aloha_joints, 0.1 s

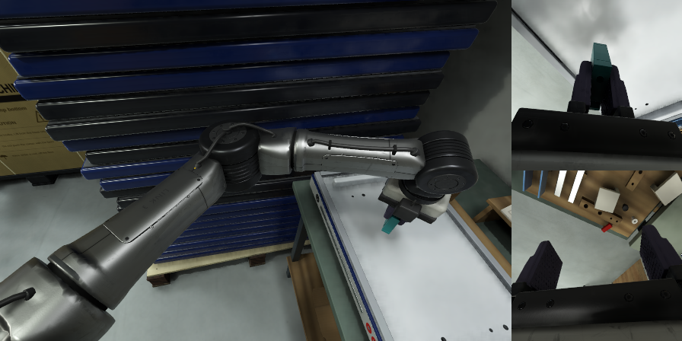R joints 13 109 3 132 115 -90 40, 309 -400 304, 0 0 -100, 0 -100 0, 94. L joints 87 14 -82 76 78 -94 69, 619 30 188, 15 2 -99, 15 -99 0, 15. Torso joints 305. Base. Head 44 48. Camera 217 54 625, 48 46 -74, 69 -72 0
[1.524, 0.244, -1.424, 1.321, 1.353, -1.637, 1.204, 0.16, 0.235, 1.910, 0.054, 2.300, 2.014, -1.565, 0.695, 1.00, 0.305, 0.000, 0.000, 0.000, 0.761, 0.840]

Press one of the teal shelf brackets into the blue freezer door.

[1.517, 0.260, -1.426, 1.293, 1.351, -1.608, 1.054, 0.00, 0.234, 1.911, 0.054, 2.300, 2.014, -1.565, 0.695, 1.00, 0.305, 0.000, 0.000, 0.000, 0.759, 0.840]
